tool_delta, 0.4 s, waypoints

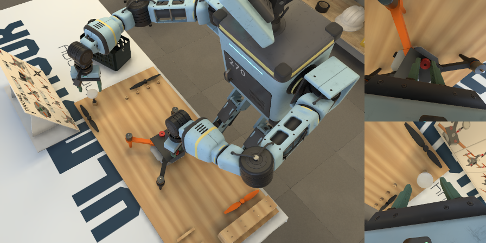R -327 1064 851, 0 100 -1, -100 0 -10, 72. L 51 1090 572, 1 100 -1, -54 0 -84, 25. Base. Camera 1946, 6 83 55, 100 -7 0

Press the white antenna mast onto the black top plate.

R500500499 L500500499500500476510 B500500500
